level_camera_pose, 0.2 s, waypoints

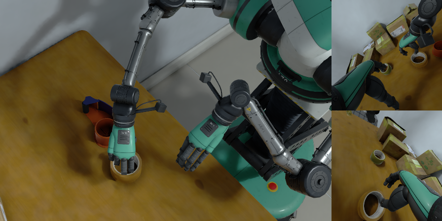R -10 1344 657, 0 100 0, -1 0 -100, 37, tips 15 22 124, 24 73 125, 6 74 125, -10 40 65, -21 39 59. L 177 1220 640, 0 100 0, 75 0 67, 96, tips 15 12 123, 21 -106 124, 4 -106 125, -13 -107 122, -28 -104 102. Camera 1459, 6 85 53, 100 -8 0
R498836414500600500499500400037t500500500i500500500m500500500r500500500l500500500 L544805410500600500575500567096t500500500i500500500m500500500r500500500l500500500

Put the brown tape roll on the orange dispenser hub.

R496836412500600500495500400044t500496500i500503500m500503500r500500501l500500501
